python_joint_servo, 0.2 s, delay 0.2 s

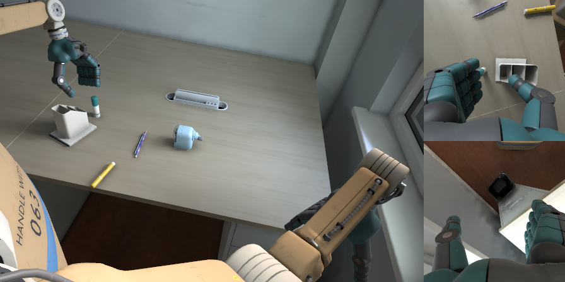R joints 51 13 54 15 -103 -83, 661 -241 942, 0 0 -100, 0 100 0, 156, tips 0 -96 181, 43 93 184, 14 93 184, -14 93 184, -43 93 184. L joints 5 71 53 89 -84 -8, 365 712 926, 13 -26 -96, -89 -46 1, 64, tips 0 47 180, 43 -43 184, 14 -43 184, -14 -43 184, -43 -43 184. Torso joints 608. Camera 132 -358 1616, 48 56 -67, 82 -57 11
right.servo_j([0.898, 0.233, 0.938, 0.264, -1.804, -1.452])
right.gripper.move(0.156)
right.move_thumb(0.000, -0.096, 0.181)
right.move_index(0.043, 0.093, 0.184)
right.move_middle(0.014, 0.093, 0.184)
right.move_ring(-0.014, 0.093, 0.184)
right.move_little(-0.043, 0.093, 0.184)
left.servo_j([0.086, 1.236, 0.930, 1.549, -1.473, -0.141])
left.gripper.move(0.064)
left.move_thumb(0.000, 0.047, 0.180)
left.move_index(0.043, -0.043, 0.184)
left.move_middle(0.014, -0.043, 0.184)
left.move_ring(-0.014, -0.043, 0.184)
left.move_little(-0.043, -0.043, 0.184)
torso.move(0.608)

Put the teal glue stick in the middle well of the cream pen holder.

right.servo_j([0.898, 0.233, 0.939, 0.265, -1.805, -1.452])
left.servo_j([0.193, 1.167, 0.941, 1.280, -1.490, -0.056])
left.gripper.move(0.061)
left.move_thumb(0.000, 0.045, 0.180)
left.move_index(0.043, -0.042, 0.184)
left.move_middle(0.014, -0.042, 0.184)
left.move_ring(-0.014, -0.042, 0.184)
left.move_little(-0.043, -0.042, 0.184)
